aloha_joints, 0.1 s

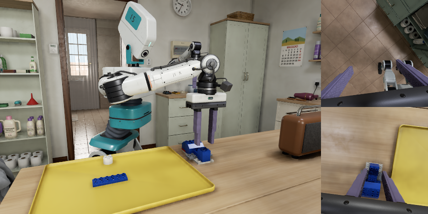R joints 91 56 -75 80 88 -106 76, 512 -385 78, 0 0 -100, -78 -62 0, 43. L joints 131 61 -97 107 -61 111 -121, 368 301 218, 0 -1 -100, 15 -99 1, 128. Torso joints 283. Base. Camera 570 -1047 315, -31 93 -18, 95 31 1
[2.286, 1.063, -1.684, 1.863, -1.069, 1.946, -2.110, 1.00, 1.590, 0.972, -1.309, 1.402, 1.534, -1.846, 1.324, 0.34, 0.283, 0.000, 0.000, 0.000]

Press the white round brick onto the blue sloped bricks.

[2.286, 1.063, -1.684, 1.865, -1.068, 1.946, -2.108, 1.00, 1.608, 1.037, -1.282, 1.477, 1.560, -1.893, 1.340, 0.36, 0.283, 0.000, 0.000, 0.000]
